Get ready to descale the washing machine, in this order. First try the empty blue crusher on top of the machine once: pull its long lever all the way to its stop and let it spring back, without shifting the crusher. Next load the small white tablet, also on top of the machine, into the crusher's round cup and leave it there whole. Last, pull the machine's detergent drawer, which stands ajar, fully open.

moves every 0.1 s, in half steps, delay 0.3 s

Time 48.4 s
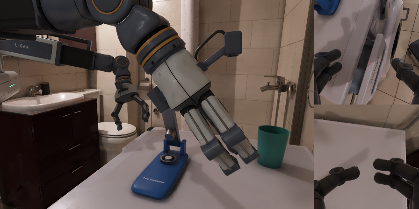C512 R522529306561577479477492403019t500481630i512517630m488518631e461481328 L475554421524577440408537511079t500549646i512452647m488452647e436501455

hold
L498496500
L498494502
hold
L498496502
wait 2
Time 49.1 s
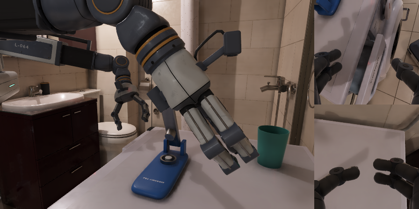C512 R522529306561577479477491403019t500481630i512517630m488518631e461481328 L474553421524577440408537511079t500549646i512452647m488452647e436501455

L496504501
L491510504500502500500
L487522505
L484530507500502500500
L482540508498502500500
L484542509
L489542506500502500500
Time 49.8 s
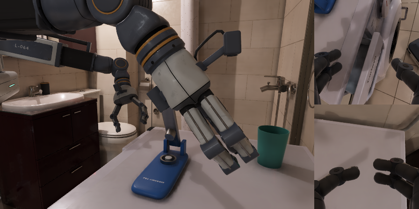C512 R522529306561577479477491403019t500481630i512517630m488518631e461481328 L472558422523577440408536512079t500549646i512452647m488452647e434504456

L493538503
L496534501
L496530501
L496522501
L491514504
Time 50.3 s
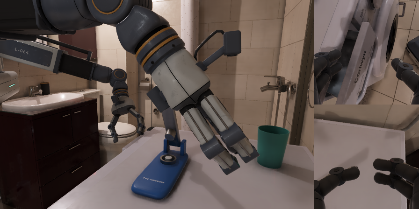C512 R522529306561577479477491403019t500481630i512517630m488518631e461481328 L470568423522576439408537513079t500549646i512452647m488452647e433513457

L480510508500500502500
L469506512m500505501
L455504519m500509501
L444504525m500513501
L435504529m500516501
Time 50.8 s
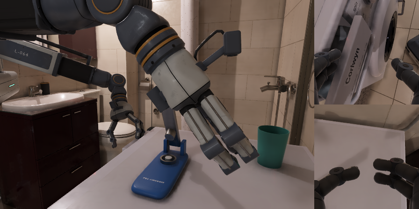C512 R522529306561577479477491403019t500481630i512517630m488518631e461481328 L467572424522576439408537513084t500549646i512452647m488442645e431516458

L430504530m500518501
L430502530m500520501
L435502527501500504500m500521501
L444502523m500522501
L455502519499502506500m500522501
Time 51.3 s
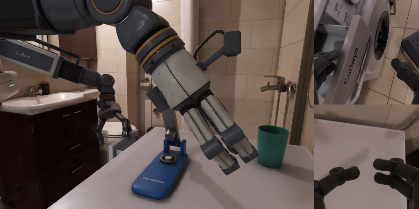C512 R522529306561577479477491403019t500481630i512517630m488518631e461481328 L453572430523576439408538513083t500549646i512452647m488443645e417515462

L469502512m500522501
L480502508m500520500
L489500504501500504500
Lm500511499
L496498501m500508499
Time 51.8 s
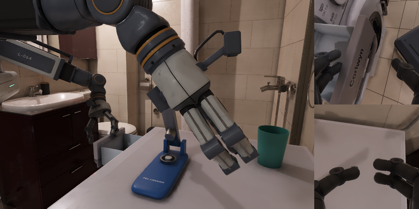C512 R522529306561577479477491403019t500481630i512517630m488518631e461481328 L444572434521576438408536514077t500549646i512452647m488457647e409515465

Lm500506499
Lm500505499
L494498501m500503500
L489498504m500502500
L487498505m500502500
L484498507m500502500
L484498507m500503499
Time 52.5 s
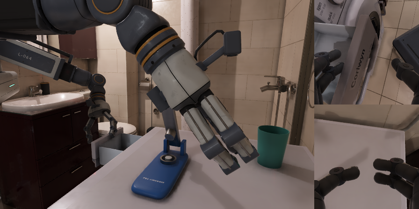C512 R522529306561577479477491403019t500481630i512517630m488518631e461481328 L443572434520577439407535514077t500549646i512452647m488458647e409515465

L482498507m500504499
L482496507
L500496500m500509500
Lm500512500
Lm500512500
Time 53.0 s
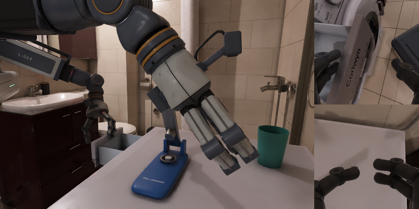C512 R522529306561577479477491403019t500481630i512517630m488518631e461481328 L441572435519577439407534514082t500549646i512452646m488448646e407515465

Lm500509500
hold
L495496503m500510500
Rt500494500i500506500m500506500 Lt500507499i500494500m500503500
Rt500486500i500515500m500514500 L498494502t500515500i500485500m500492501
Rt500483506i500522511m500522511 L502490500t500523500i500482501m500485502
Rt500478514i500522515m500521514 L506480499t500518501i500483501m500479501
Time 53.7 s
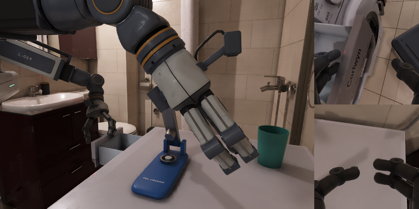C512 R522529306561577479477491403019t500481630i512517630m488518631e461481328 L441572435519577439407534514080t500549646i512452646m488451647e408515465

Rt500472514i500528513m500528513 L511470496i500489500m500485500
Rt500472509i500523506m500523506 L516456493t500506499i500493499m500489498
Rt500472503i500529502m500529502 L520444490i500496499
Rt500483502 L523430488t500502499
Rt500489500i500512500 L527420489
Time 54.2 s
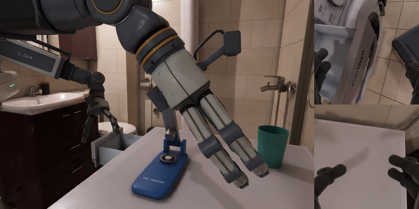C512 R522529306561577479477491403083t500450644i512550646m488550646e461481328 L443568434519577439407534514126t500573646i512429647m488430648e410510465

Rt500495500i500503500 L529412488
Rt500497499 L531412486
L527420487
L522434490
L516452493
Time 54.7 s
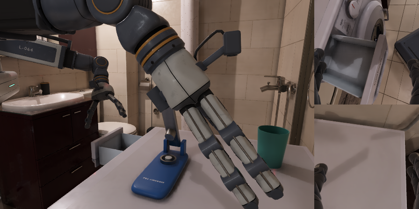C512 R522529306561577479477491403126t500426646i512574646m488574646e461481328 L450550431519577439407534514126t500575645i512426646m488426647e415495462

L511470496
L504484499
hold
hold
hold
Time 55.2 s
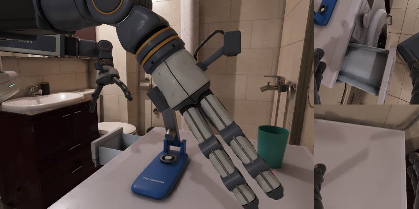C512 R522529306561577479477491403126t500425645i512574647m488574646e461481328 L455537429519577439407534514126t500575645i512426646m488426647e419487461

hold
hold
hold
hold
hold
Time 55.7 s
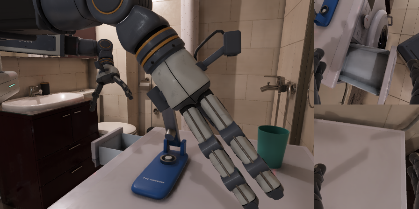C512 R522529306561577479477491403126t500425645i512574647m488574646e461481328 L455537429520577439407534513126t500575645i512426646m488426647e419487461

hold
hold
hold
hold
hold
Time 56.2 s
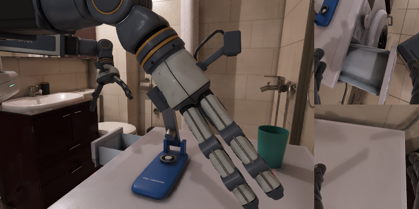C512 R522529306561577479477491403126t500425645i512574647m488574646e461481328 L455537429520577439407534513126t500575645i512426646m488426647e419487461

done
